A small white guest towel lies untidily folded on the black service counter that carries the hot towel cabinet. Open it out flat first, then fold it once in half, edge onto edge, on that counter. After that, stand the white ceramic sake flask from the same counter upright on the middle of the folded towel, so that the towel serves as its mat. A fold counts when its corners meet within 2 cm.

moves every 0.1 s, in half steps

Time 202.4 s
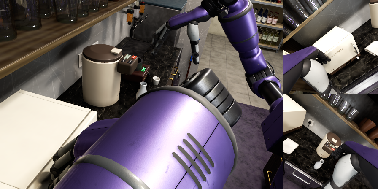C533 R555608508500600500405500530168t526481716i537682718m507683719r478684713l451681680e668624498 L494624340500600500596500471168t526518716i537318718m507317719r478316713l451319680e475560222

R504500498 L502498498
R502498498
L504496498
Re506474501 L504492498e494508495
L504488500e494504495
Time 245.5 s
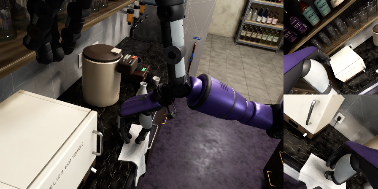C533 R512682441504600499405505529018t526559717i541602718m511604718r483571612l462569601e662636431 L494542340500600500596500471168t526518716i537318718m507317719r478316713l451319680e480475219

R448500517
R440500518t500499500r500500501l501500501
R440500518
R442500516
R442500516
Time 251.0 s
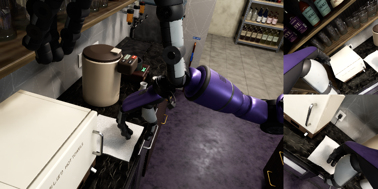C533 R518677441514599496405514529053t526542718i542622719m511622719r483570615l463569604e659634435 L494542340500600500596500471168t526518716i537318718m507317719r478316713l451319680e480475219

R502528502
R502516502
hold
R504502498
hold
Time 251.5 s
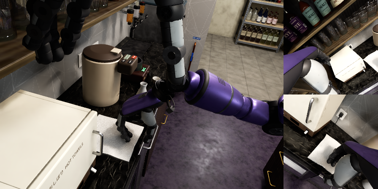C533 R517680441513599496405513529053t526542718i542621719m511621719r483570615l463569604e660634434 L494542340500600500596500471168t526518716i537318718m507317719r478316713l451319680e480475219

R504502498502500502500t501506499i500497500m500496500
R510506497505500515500m500495500
R519512496507502527500t500506500i500496500m500495500
R525514492511502535500i500496500m500495500
R527514491511500535500t500503500m500496500
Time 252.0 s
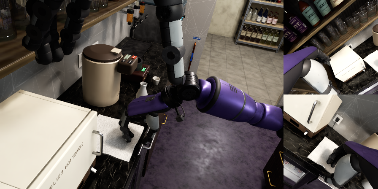C533 R518682441496600501405495529041t526548718i542617719m511615719r483570615l463569604e676635427 L494542340500600500596500471168t526518716i537318718m507317719r478316713l451319680e480475219

R525516492511500535500t500504500i500496500m500495500
R523516492511502535500t500504500i500496500m500495500
R525516492511502535500t500504500i500496500m500495500
R527516493511500535500t500504500i500496500m500495500
R523512492509500529500t500504500i500496500m500495500
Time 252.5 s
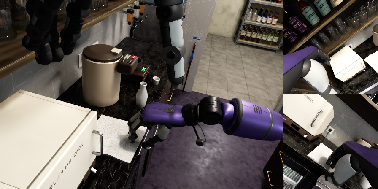C533 R522684440463592511412462526030t526554718i542611719m511609719r483570615l463569604e702632408 L494542340500600500596500471168t526518716i537318718m507317719r478316713l451319680e480475219

R519510494506502519500t500504500i500496500m500494500
R513506495503502508500t500504500i500496500m500499499
R508502497t500504500i500496500m500500499
R508500499t500504500i500496500
R508496499t500504500i500495500
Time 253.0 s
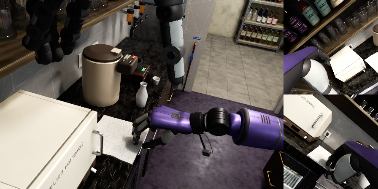C533 R524685439455588514416452525020t527560718i542605719m511608719r483570615l463569604e708631400 L494542340500600500596500471168t526518716i537318718m507317719r478316713l451319680e480475219

R508496497t499504500i499495500
R508498497t499504500i499494500
R508498497t500504500i500494500
R506496497t500505500i500493499
R504498498t500505500i500497499
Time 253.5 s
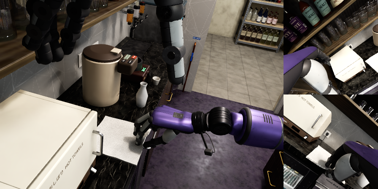C533 R526684439455588514416453526012t526565718i542599720m511608719r483570615l463569604e710630399 L494542340500600500596500471168t526518716i537318718m507317719r478316713l451319680e480475219

R502498500498500498500t500506499i499499499
R490486503497500492500t500507499
R477472506496500483500
R473464507494500477500t500505500
R475464508494500477500t500504500
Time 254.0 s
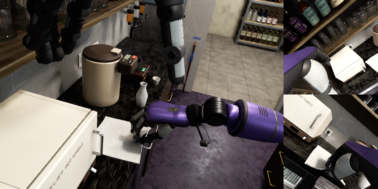C533 R522680440465593511411463528005t526572718i542599720m511608719r483570615l463569604e702632408 L494542340500600500596500471168t526518716i537318718m507317719r478316713l451319680e480475219

R485476505495498487500t500504500
Rt500502499i500498499m500499500
Rt501505498i499495499m499496499r500500497l501500498
Rt501509496i499493498m499495498r500500495l501501495
Rt501510496m500495498r500500495
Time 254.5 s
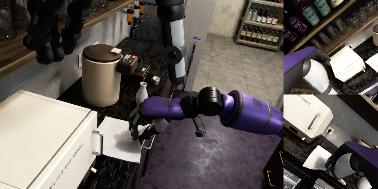C533 R521677440470595509409469528002t526573718i542598720m511605718r483570612l463569602e697632414 L494542340500600500596500471168t526519716i537318718m507317719r478316713l451319680e480475219

R502500500m500497499r500500495l501501496
Rr499501495l501501496
Rr499501495l501501496
Rr500501495l500501496
R496498500498502496500t501511497r500501495l500501496
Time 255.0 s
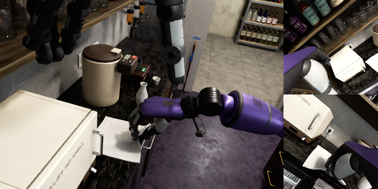C533 R521677440470595509409469528002t526573717i542598719m511604718r483571605l463571595e697632414 L494542340500600500596500471168t526518716i537318718m507317719r478316713l451319680e480475219

R483494504493508485500r500501495l500501496
R473490507490512475500r499501496l500501496
R467488507489512471500r499502497l500501497
R467488507489512471500l500501498
R467486507489512471500r500503499
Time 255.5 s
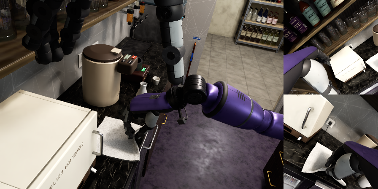C533 R515676442490600502408490539002t526573718i542598720m511604718r482573598l461573589e673639419 L494542340500600500596500471168t526518716i537318718m507317719r478316713l451319680e480475219

R465484509489512471500
R463484510489510473500
R461486510489510473500r499501499
R461486512489512473500
R461484512486512475500
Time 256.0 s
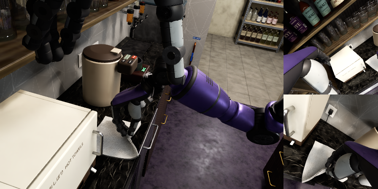C533 R507674444517598490415520549002t526573718i542598719m511604718r482575598l461573589e639639426 L494542340500600500596500471168t526518716i537318718m507317719r478316713l451319680e480475219

R461484512486512477500
R458484516486514478500
R454482517486514478500
R460484514490512483500
R479488506497506492500
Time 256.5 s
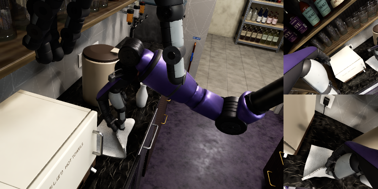C533 R496670447536589471429546553001t526573718i542598719m511604718r482575598l461573589e607631429 L494542340500600500596500471168t526518716i537318718m507317719r478316713l451319680e480475219

hold
hold
hold
hold
hold
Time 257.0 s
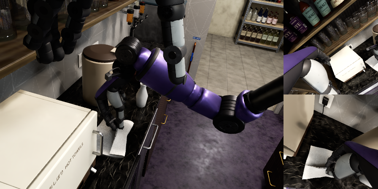C533 R495669447536589472430545554001t526573718i542598719m511604718r482575598l461573589e607631429 L494542340500600500596500471168t526518716i537318718m507317719r478316713l451319680e480475219

R500500500
R500498498
hold
hold
R502498500
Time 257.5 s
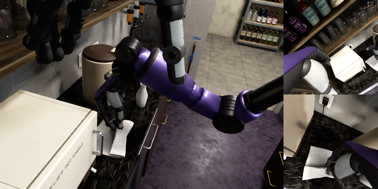C533 R495669447536589472429546554001t526573718i542598719m511604718r482575598l461573589e607630429 L494542340500600500596500471168t526518716i537318718m507317719r478316713l451319680e480475219

hold
hold
hold
R475502510496500496500
R448508521493500491500
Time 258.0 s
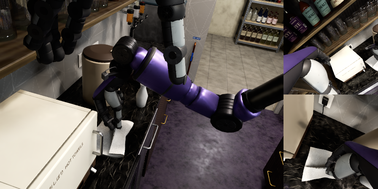C533 R492670448538588470431548553001t526573718i542598719m511604718r482575598l461573589e604629429 L494542340500600500596500471168t526519716i537318718m507317719r478316713l451319680e480475219

R439510524491500489500
R448510519495502491500
R459510512498498498500
R465512509502492504500
R467518507504490504500
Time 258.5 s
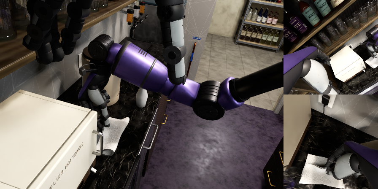C533 R479674453548581467433558546001t526573718i542598719m511604718r482575598l461573589e585618432 L494542340500600500596500471168t526519716i537318718m507317719r478316713l451319680e480475219

R467520507504492504500
R469522505504492504500
R476520504502492504500
R488508501
R500500500503500506500
